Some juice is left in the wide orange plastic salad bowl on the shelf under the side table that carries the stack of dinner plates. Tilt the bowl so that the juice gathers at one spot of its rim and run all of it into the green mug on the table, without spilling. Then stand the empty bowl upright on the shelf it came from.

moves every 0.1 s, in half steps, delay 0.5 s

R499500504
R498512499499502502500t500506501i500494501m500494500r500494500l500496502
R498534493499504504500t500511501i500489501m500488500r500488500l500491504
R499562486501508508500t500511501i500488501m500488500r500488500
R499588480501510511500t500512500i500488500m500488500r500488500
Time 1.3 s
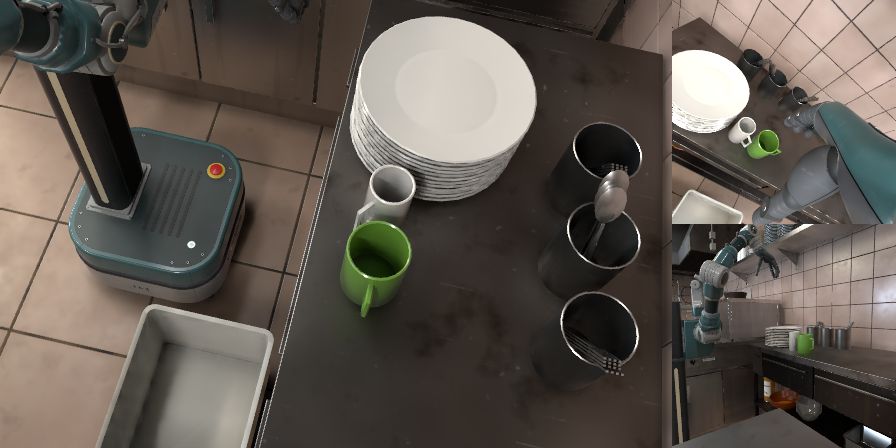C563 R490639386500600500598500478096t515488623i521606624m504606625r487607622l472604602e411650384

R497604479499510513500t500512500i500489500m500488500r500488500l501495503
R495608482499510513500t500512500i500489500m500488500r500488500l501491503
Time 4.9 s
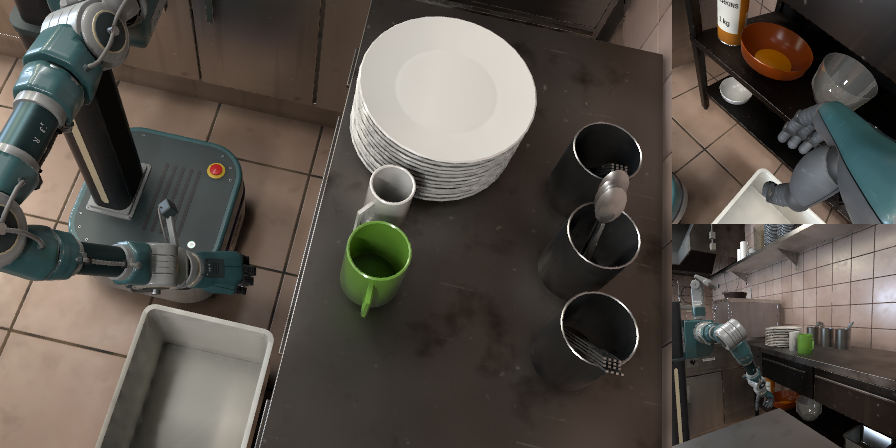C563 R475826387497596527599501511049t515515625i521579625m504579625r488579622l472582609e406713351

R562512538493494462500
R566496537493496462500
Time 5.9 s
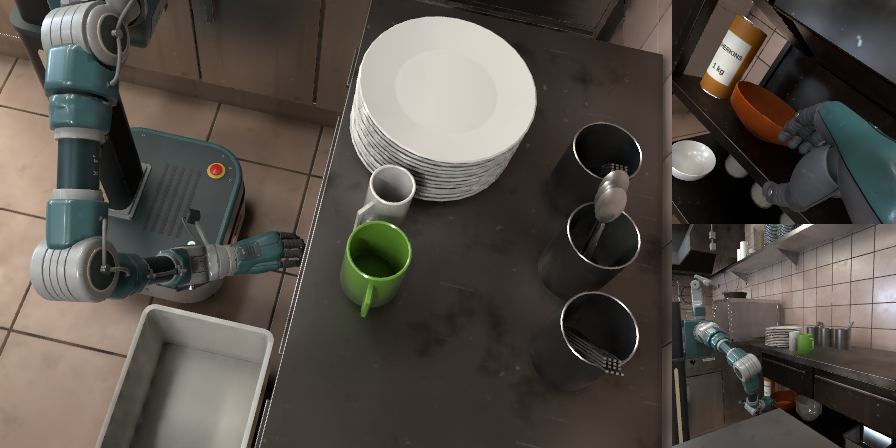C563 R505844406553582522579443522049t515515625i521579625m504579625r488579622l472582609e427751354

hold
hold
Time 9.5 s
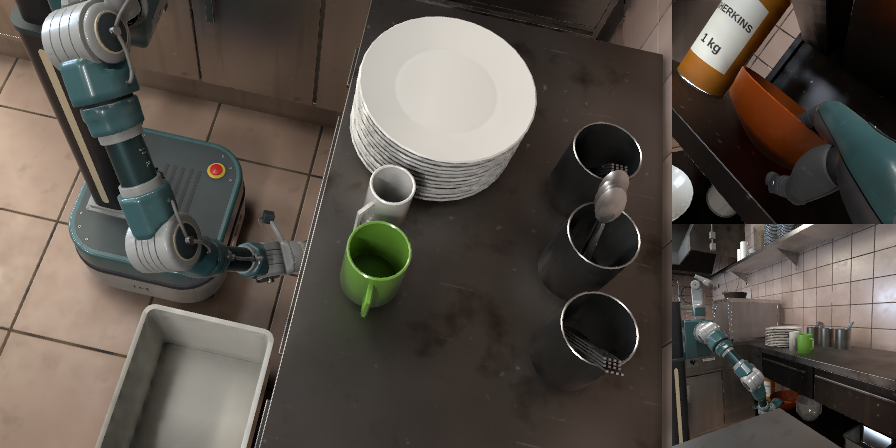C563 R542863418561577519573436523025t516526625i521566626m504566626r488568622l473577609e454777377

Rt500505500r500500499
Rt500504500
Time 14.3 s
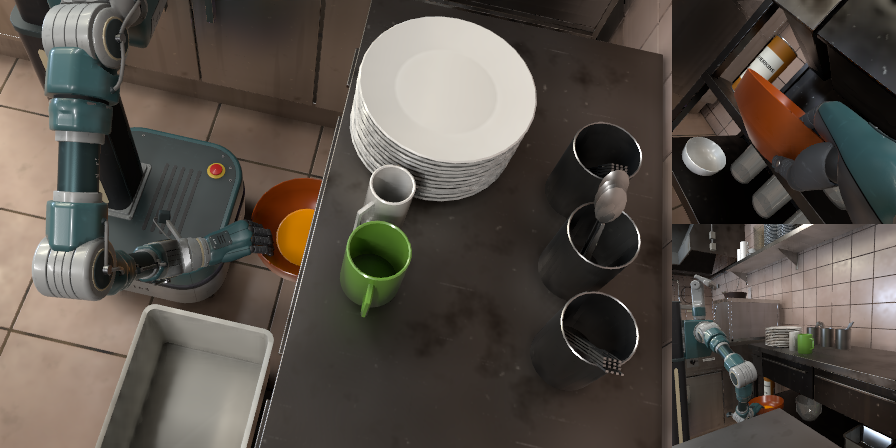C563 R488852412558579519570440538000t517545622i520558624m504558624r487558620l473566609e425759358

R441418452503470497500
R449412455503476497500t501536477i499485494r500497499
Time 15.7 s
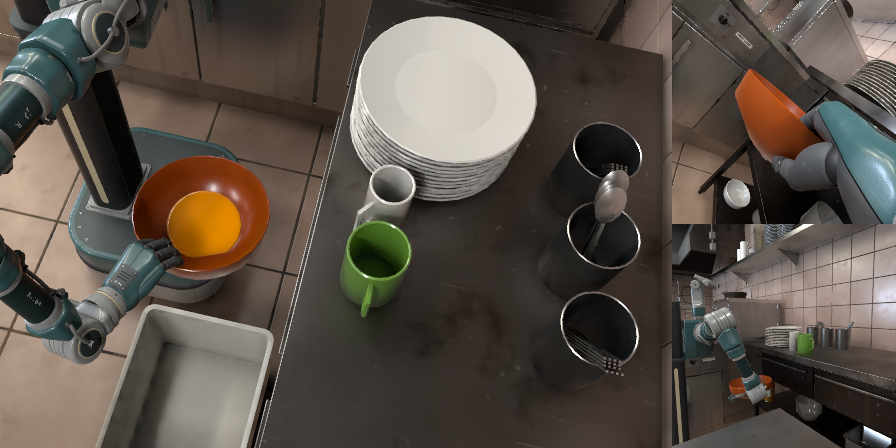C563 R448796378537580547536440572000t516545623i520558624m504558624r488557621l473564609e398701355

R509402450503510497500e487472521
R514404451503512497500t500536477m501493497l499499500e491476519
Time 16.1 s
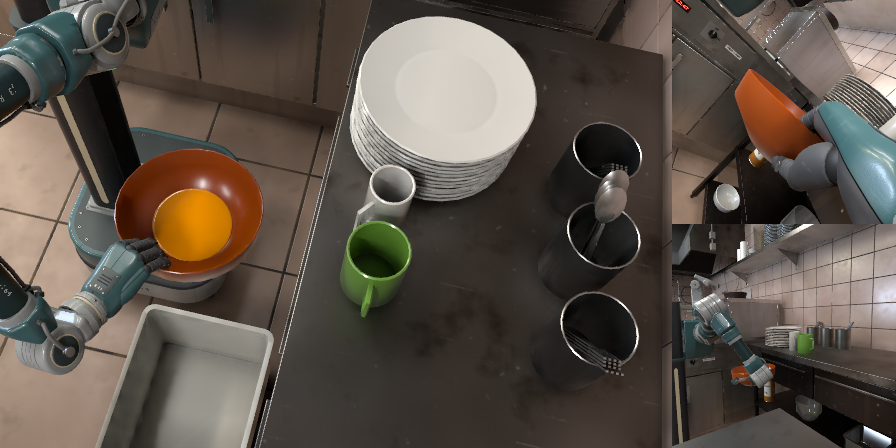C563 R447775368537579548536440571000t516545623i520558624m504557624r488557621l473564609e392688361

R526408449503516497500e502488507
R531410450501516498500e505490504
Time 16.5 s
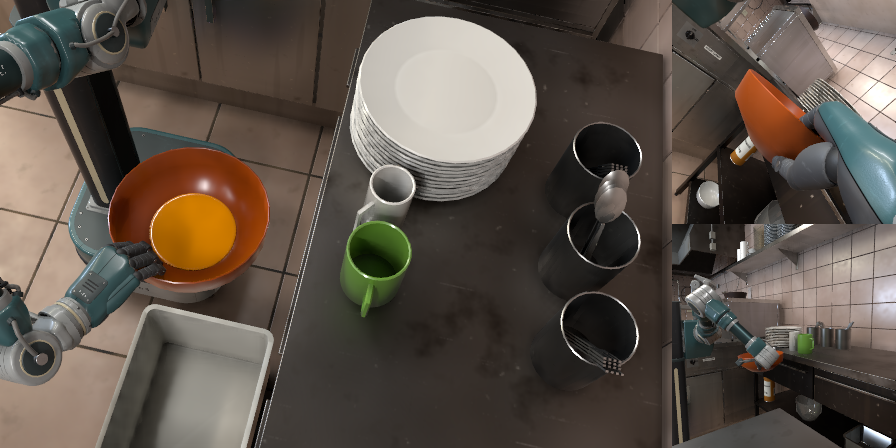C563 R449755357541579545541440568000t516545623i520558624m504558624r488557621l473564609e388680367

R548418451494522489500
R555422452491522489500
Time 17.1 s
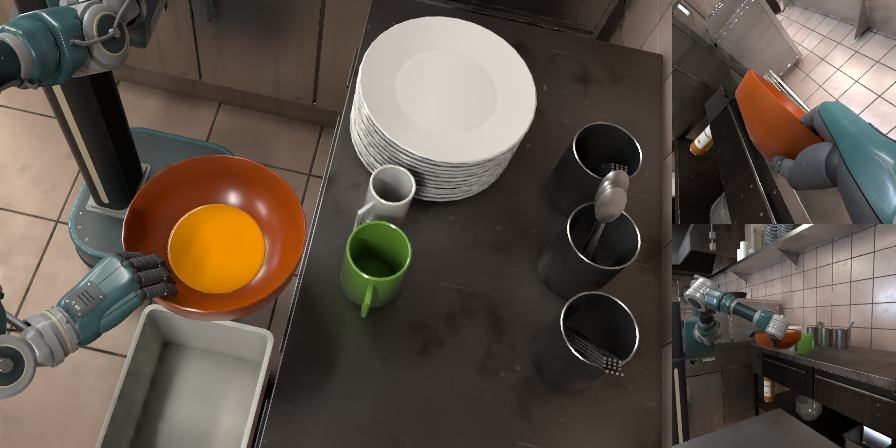C563 R460727339549579536552440561000t516545623i520558624m505558624r488557621l472563609e389674370

R590464467476528485500
R596472472476528485500
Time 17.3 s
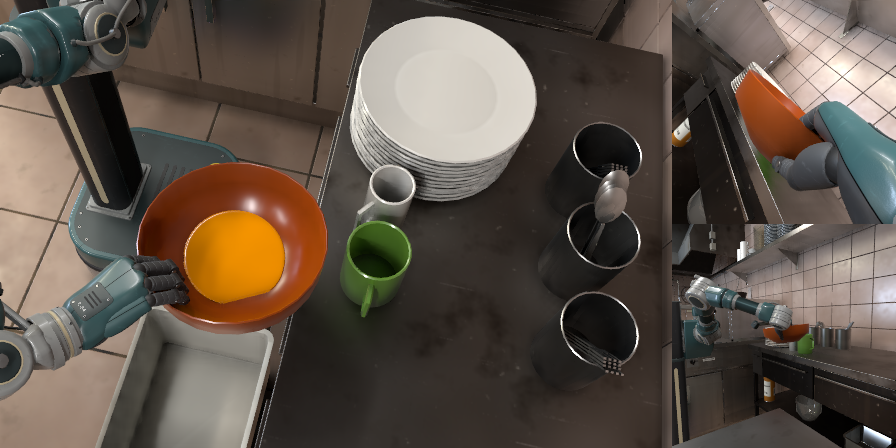C563 R465721335553579530554441560000t516545623i520558624m505557624r488557621l473563609e390673371

R593482478479526487500
R587488483484524491500
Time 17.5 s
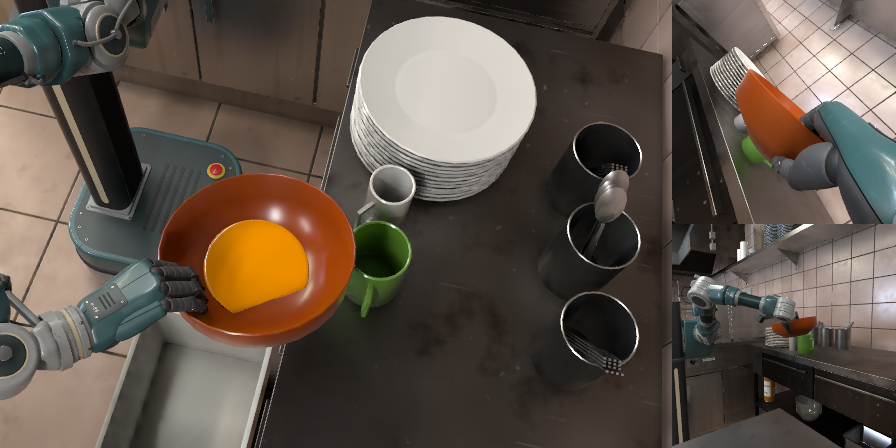C563 R474713328559578518558443558000t516545623i520558624m505557624r488557621l473563609e391672371

R574494488487522494500
R562496493491518495500
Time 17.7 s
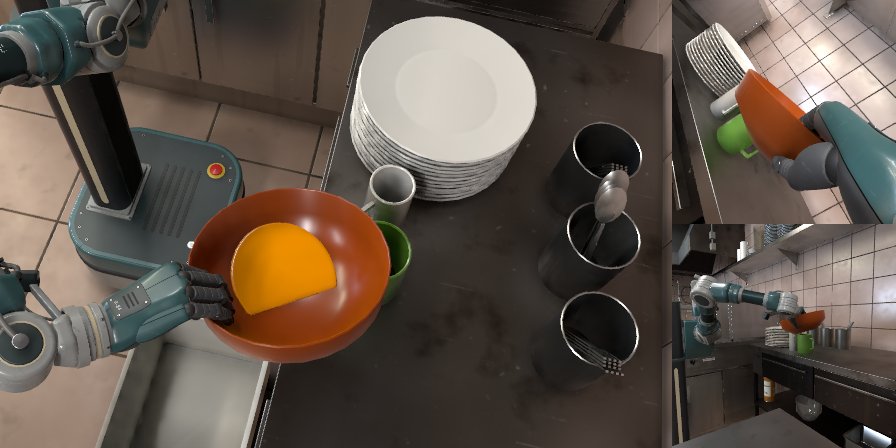C563 R481710325563577509560444557000t516545623i520558624m505557624r488557621l473563609e393671370

R548498497494514495500
R535498499497510495500t499536477i500486494m500494498
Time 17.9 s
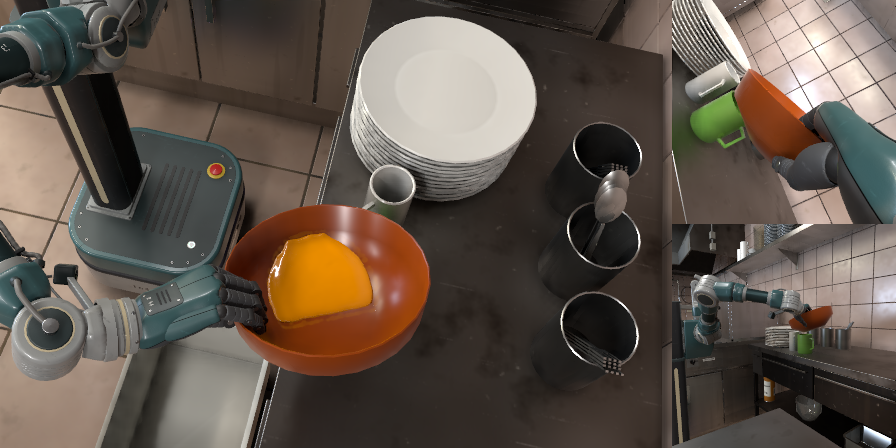C563 R494707320567574493564447555000t516545623i520557624m505557624r488557621l473563609e396670370

R520498501498506496500
hold
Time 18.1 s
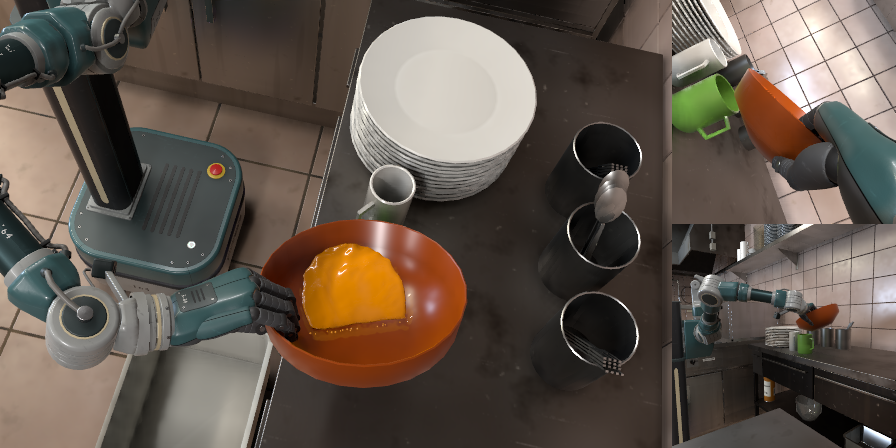C563 R501706318567573486567449554000t516545623i520557624m505557624r488557621l473563609e399670369

R499496502
hold
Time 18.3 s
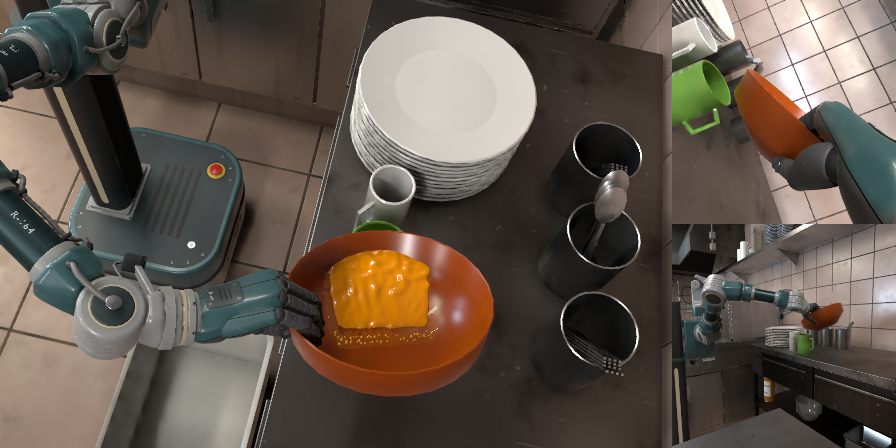C563 R509706317566572478571450550000t516545623i520557624m505557624r488557621l473563609e402669368

hold
hold
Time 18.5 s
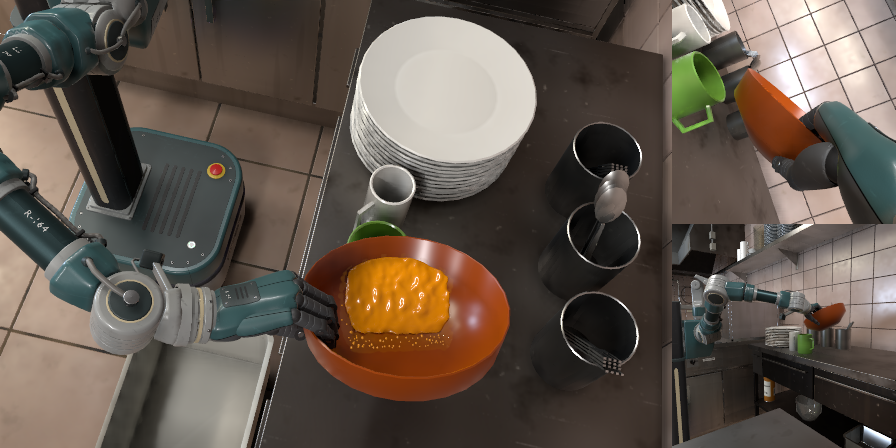C563 R513706316565571475572450548000t516545623i520557624m505558624r488557621l473563609e403669367

hold
hold
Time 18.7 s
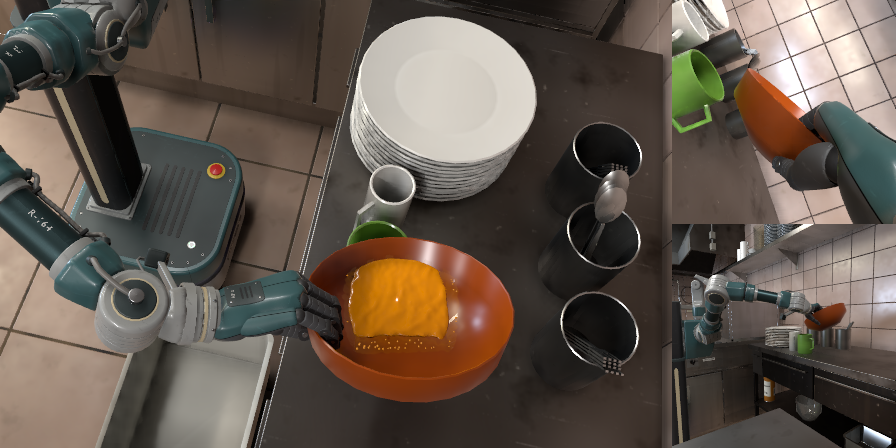C563 R514706316565571475573451548000t516545623i520557624m505558624r488557621l473563609e404669367

hold
hold
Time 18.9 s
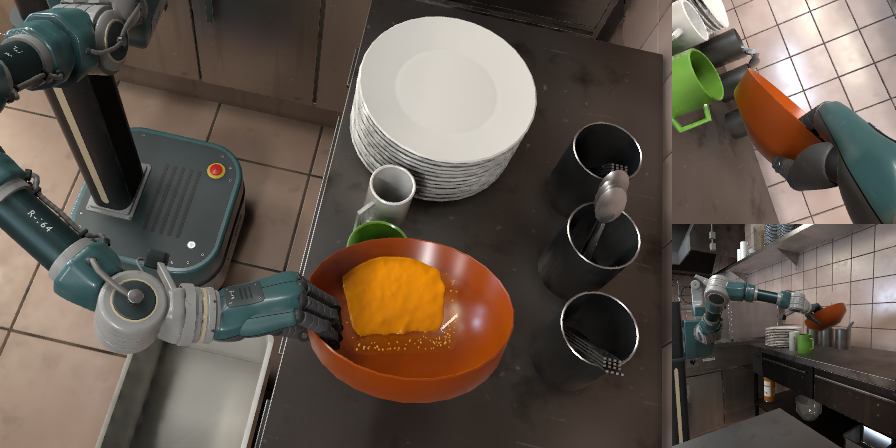C563 R514706316565571475572451548000t516545623i520557624m505558624r488557621l473563609e404669367

hold
hold
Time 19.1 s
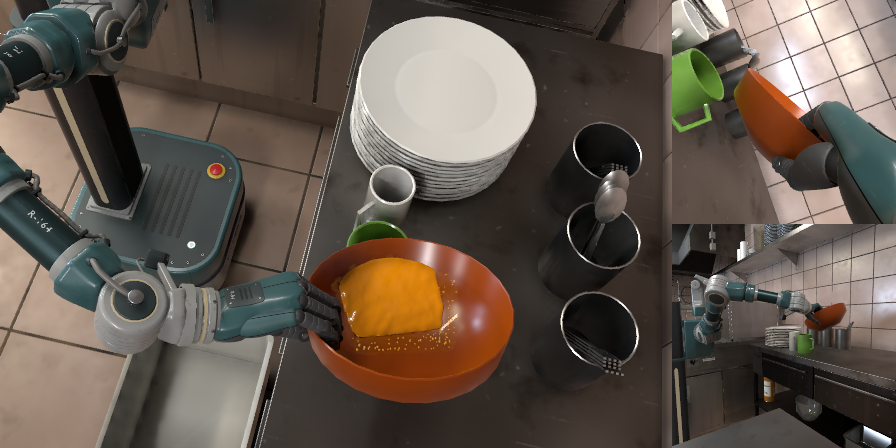C563 R514706316565571475572451548000t516545623i520557624m505558624r488557621l473563609e404669367

hold
hold
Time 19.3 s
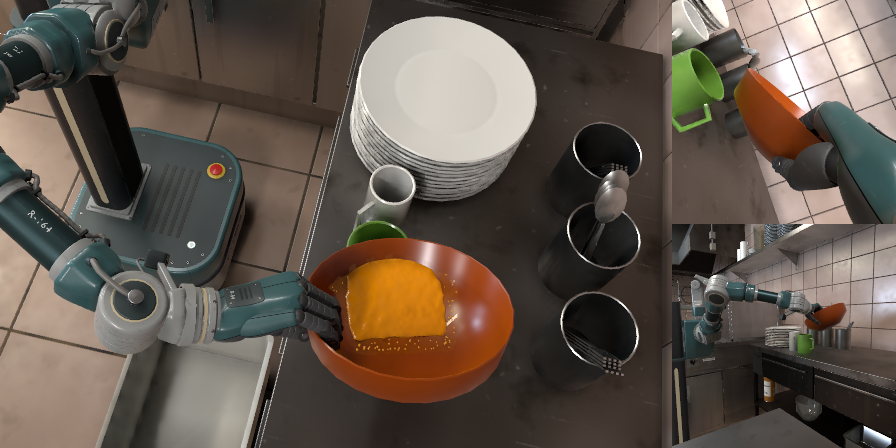C563 R514706316565571475572451548000t516545623i520557624m505558624r488557621l473563609e404669367

hold
hold
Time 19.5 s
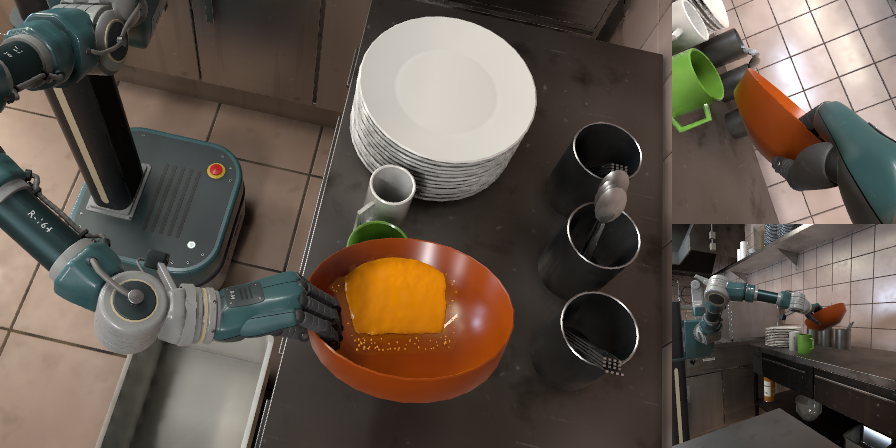C563 R514706316565571475572451548000t516545623i520557624m505558624r488557621l473563609e404669367

hold
hold
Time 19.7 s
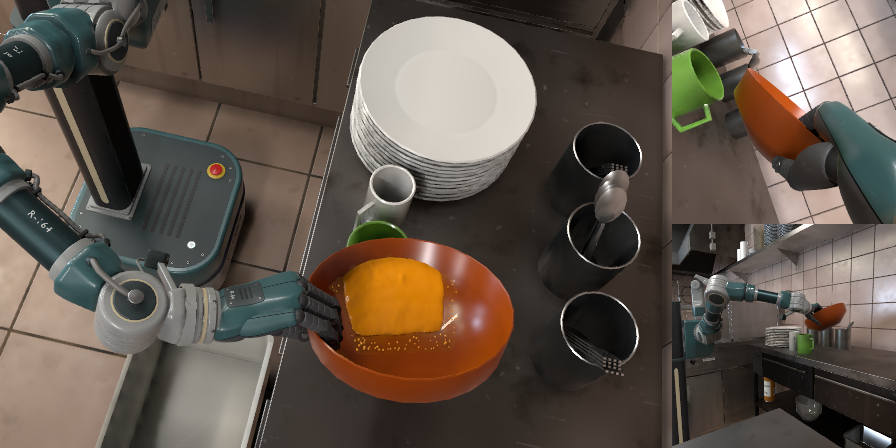C563 R514706316565571475572451548000t516545623i520557624m505558624r488557621l473563609e404669367

hold
hold
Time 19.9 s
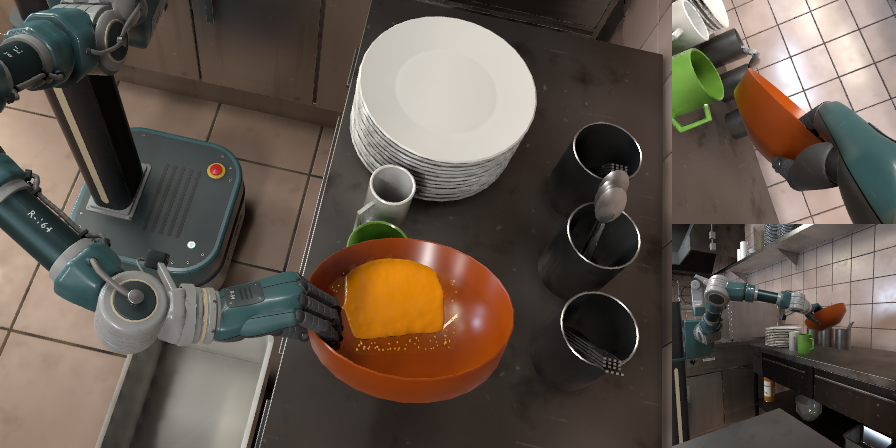C563 R514706316565571475572451548000t516545623i520557624m505558624r488557621l473563609e404669367

hold
hold
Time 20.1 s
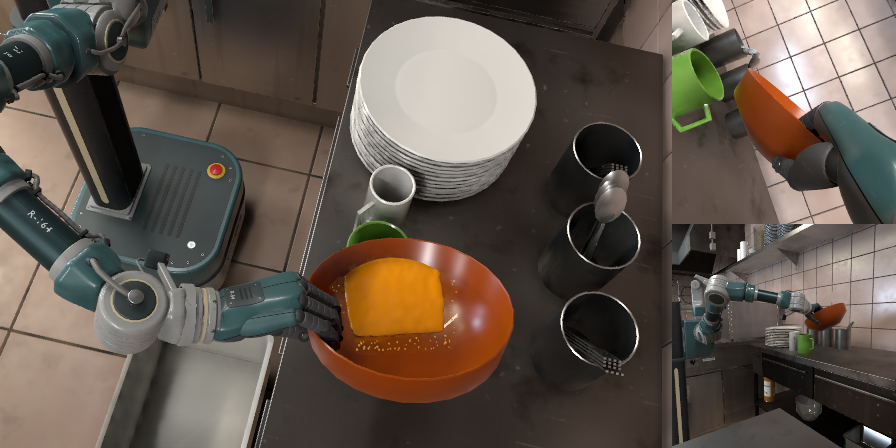C563 R514706316565571475572451548000t516545623i520557624m505558624r488557621l473563609e404669367

Rl500498499
hold
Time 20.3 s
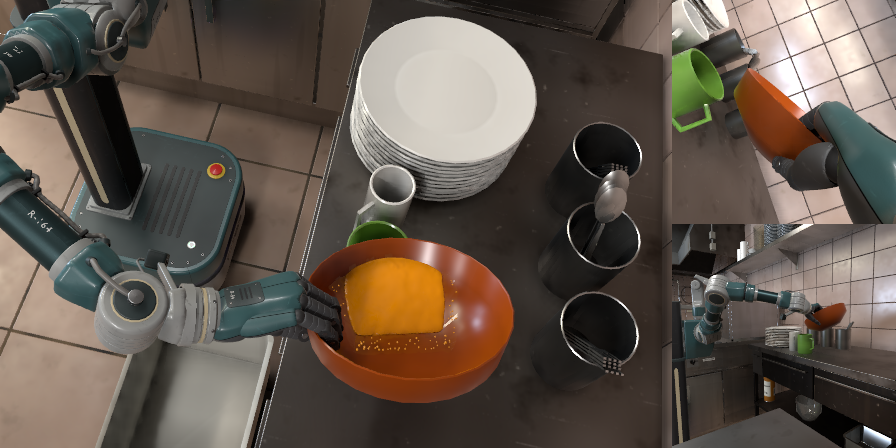C563 R514706316565571475572451548000t516545623i520557624m505558624r488557621l473563609e404669367

hold
hold
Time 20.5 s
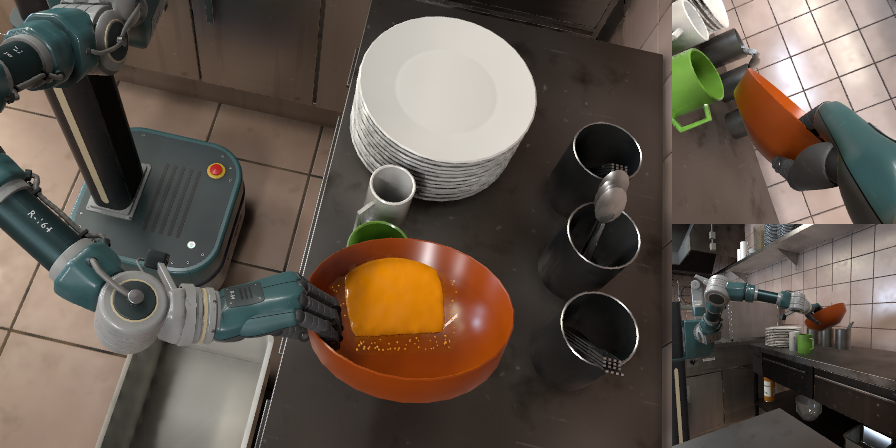C563 R514706316565571475572451548000t516545623i520557624m505558624r488557621l473563609e404669367

hold
hold
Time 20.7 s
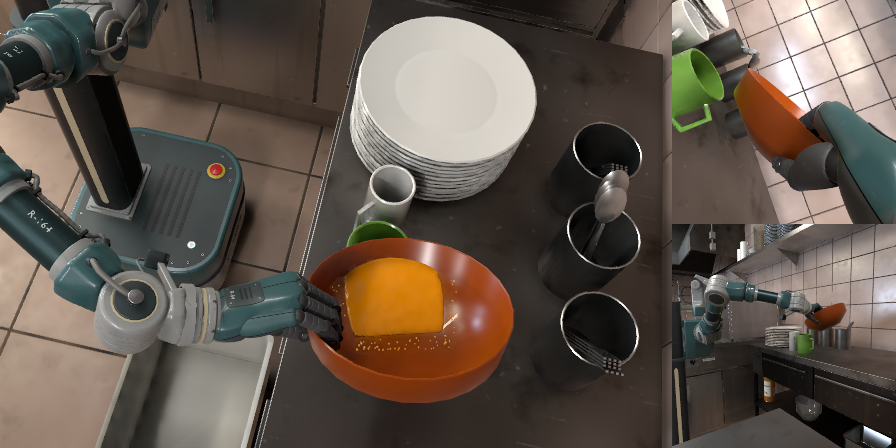C563 R514706316565571475572451548000t516545623i520557624m505558624r488557621l473563609e404669367

R498504511498496496500
R500510518494494495500
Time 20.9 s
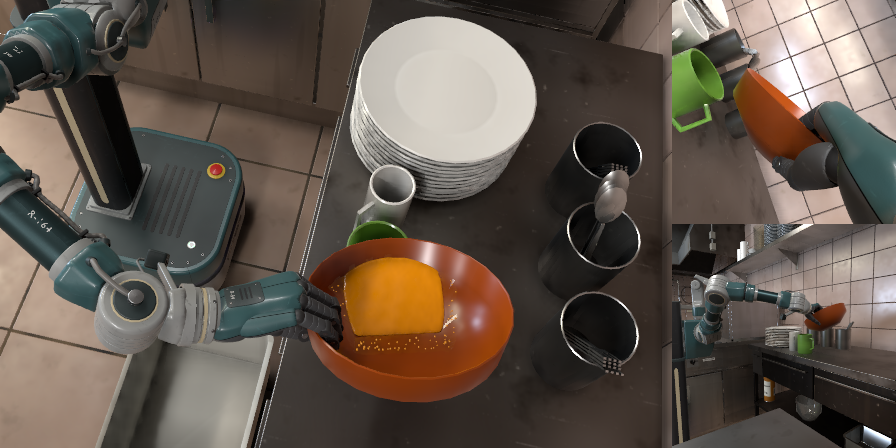C563 R514706316565571475572451548000t516545623i520557624m505558624r488557621l473563608e404669367

R500514524491492495500
R502512523490492494500e495510493
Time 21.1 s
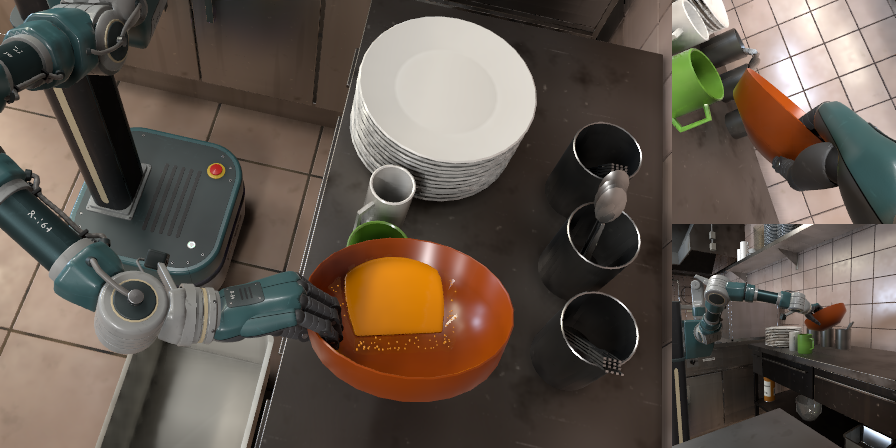C563 R514706316565571475572451548000t516545623i520557624m505558624r488557621l473563608e404669367

R500504516490496494500e495506496
R498494509488498495500e493506499
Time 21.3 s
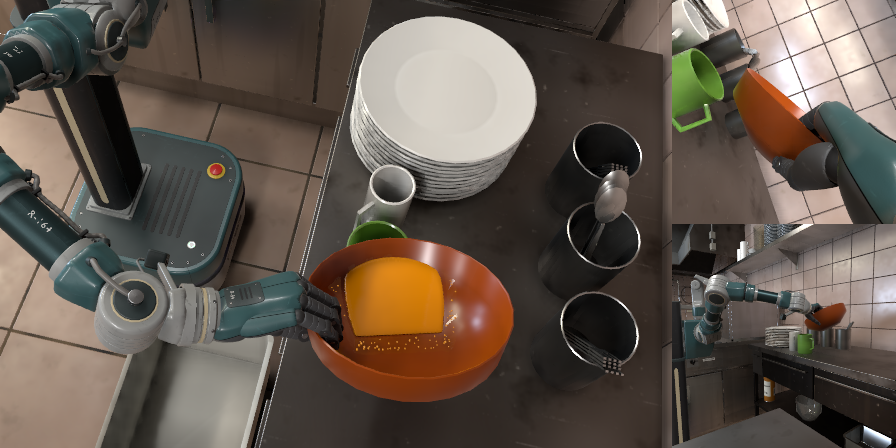C563 R514706316565571475572451548000t516545623i520557624m505558624r488557621l473563608e404669367

R496488507488500495500e490508499
R496488507488500495500e490508499
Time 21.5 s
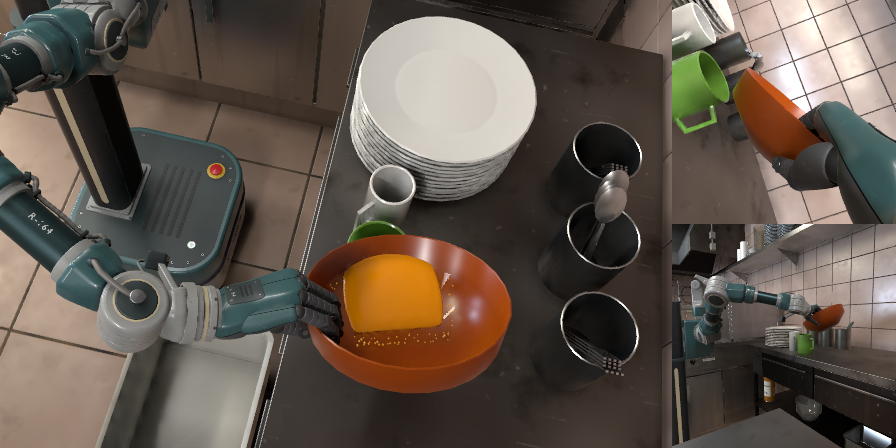C563 R514708318567570474571451552000t516545623i520557624m505558624r488557621l473563608e403671366

R496488507488500495500e490508499
R496488507488500495500e489508498
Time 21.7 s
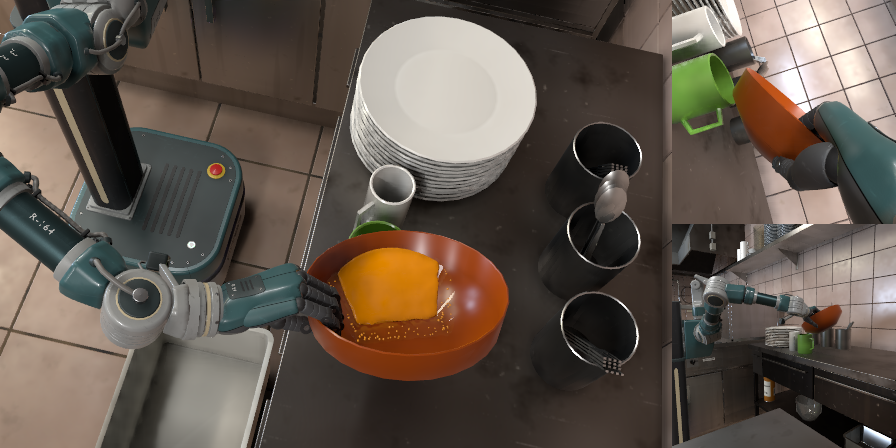C563 R514710320568568474568453555000t516545623i520557624m505558624r488557621l473563608e402671366

R496488507488500495500e489508498
R496490507488500495500e489508498
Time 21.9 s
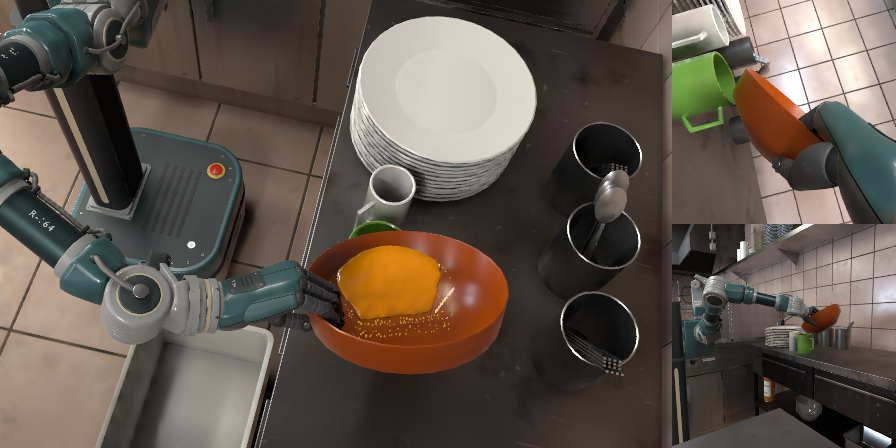C563 R514709320569566471568455558000t516545623i520557624m505558624r488557621l473563608e402671366

R498490509488500495500e490508499
R498490509488500495500e489510498
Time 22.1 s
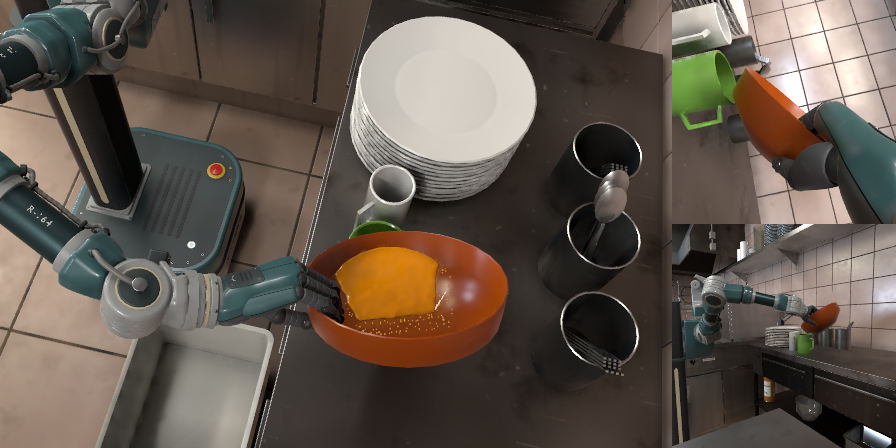C563 R514708320569564468568457560000t516545623i520557624m505558624r488557621l473563608e401671367

R496488510488500495500e489510498
R496488510488500495500e489510498
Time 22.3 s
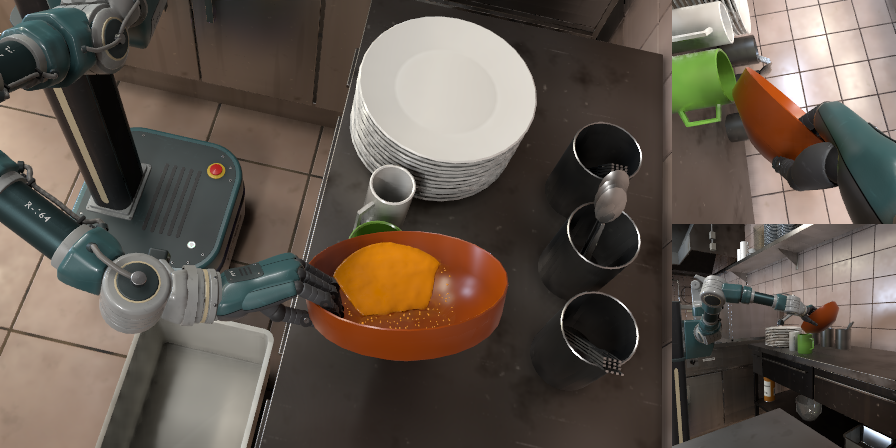C563 R514707321570562465567459562000t516545623i520557624m505558625r488557621l473563608e400671368

R498488509488500495500i500487495r500496498l500499500e490510499
R496488507487500497500e491510498
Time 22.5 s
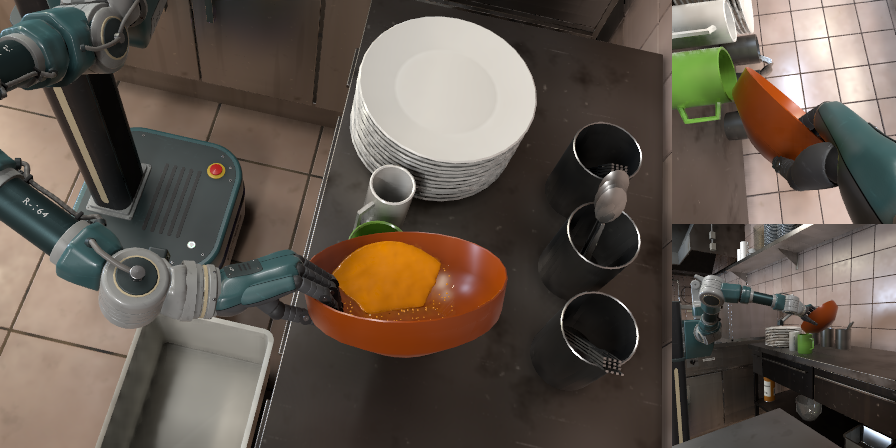C563 R514706321570560462567461564000t516545623i520557624m505558625r488557621l473563608e399671368

R496488507488500495500e490510496
R498486509488500495500e490510496
